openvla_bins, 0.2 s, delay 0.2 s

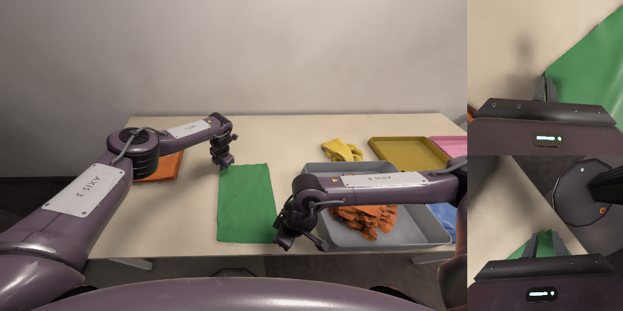R 169 289 590, 0 64 77, -57 63 -52, 30. L -52 53 812, 0 55 83, 71 59 -39, 2. Base. Head 0 50. Camera 679, 0 -64 -77

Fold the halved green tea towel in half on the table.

128 133 133 128 128 128 69 128 128 128 128 128 128 3 128 128 128 128 128
